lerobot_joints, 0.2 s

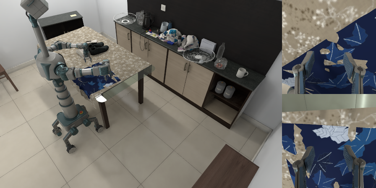R joints 98 43 -116 101 -90 68 -31, 484 -216 840, -2 0 -100, -100 4 2, 60. L joints 68 44 -74 97 -107 92 -81, 501 227 844, -2 1 -100, 75 -66 -2, 60. Torso joints 345. Base. Camera -393 -1645 2235, 49 50 -71, 71 -70 0
{"right_j1.pos": 98.2, "right_j2.pos": 42.7, "right_j3.pos": -116.4, "right_j4.pos": 101.0, "right_j5.pos": -89.8, "right_j6.pos": 67.5, "right_j7.pos": -30.7, "right_grip.pos": 62, "left_j1.pos": 68.3, "left_j2.pos": 44.1, "left_j3.pos": -73.9, "left_j4.pos": 97.0, "left_j5.pos": -106.7, "left_j6.pos": 91.7, "left_j7.pos": -80.9, "left_grip.pos": 62, "t1.pos": 344.8, "forward.pos": 0.0, "left.pos": 0.0, "turn_left.pos": 0.0}

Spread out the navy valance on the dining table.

{"right_j1.pos": 96.4, "right_j2.pos": 40.7, "right_j3.pos": -115.3, "right_j4.pos": 93.8, "right_j5.pos": -88.3, "right_j6.pos": 67.1, "right_j7.pos": -35.0, "right_grip.pos": 62, "left_j1.pos": 69.0, "left_j2.pos": 39.1, "left_j3.pos": -73.6, "left_j4.pos": 87.6, "left_j5.pos": -107.9, "left_j6.pos": 90.9, "left_j7.pos": -76.9, "left_grip.pos": 62, "t1.pos": 344.9, "forward.pos": 0.1, "left.pos": -0.1, "turn_left.pos": 0.0}
